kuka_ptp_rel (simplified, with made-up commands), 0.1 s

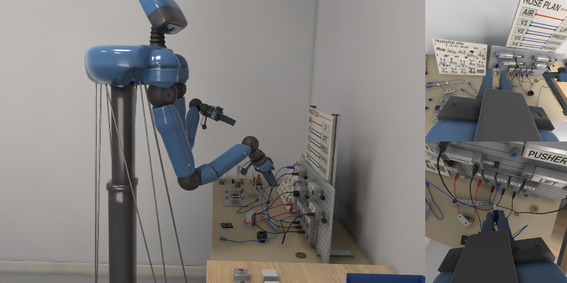R joints -32 14 105 -2 -84 3, 550 65 280, 51 27 -82, 47 -88 0, 14. L joints 72 9 139 70 -104 -32, 376 468 498, 92 -13 -38, -14 -99 1, 19. Torso joints 820. Base. Camera 286 -1824 785, -1 99 -17, 100 1 3

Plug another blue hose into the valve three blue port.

R: PTP_REL {A1 -0.51, A2 1.48, A3 -1.31, A4 -2.63, A5 -0.66, A6 4.18}
R: GRIP(0.0)
